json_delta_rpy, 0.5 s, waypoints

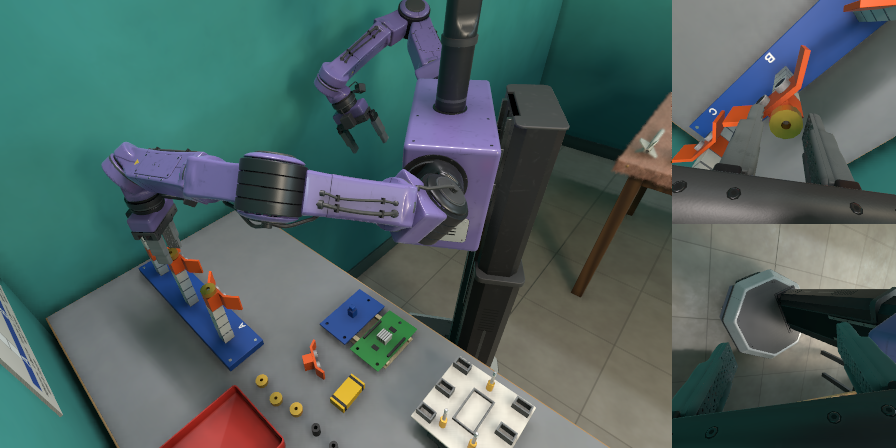R 255 -222 191, -49 -1 -87, -86 16 48, 94. L 606 293 187, 0 0 -100, -12 99 0, 38. Base. Camera 86 804 758, 21 -74 -64, -97 -22 -6

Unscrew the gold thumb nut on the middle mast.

{"right": {"position": {"x": 0.1, "y": 0.2, "z": 0.0}}, "left": {"position": {"x": 0.2, "y": -0.2, "z": -0.3}, "rotation": {"roll": -0.1, "pitch": -0.1, "yaw": -74.1}}, "base": {"forward": -0.1, "left": 0.0, "turn_left": 0.0}}
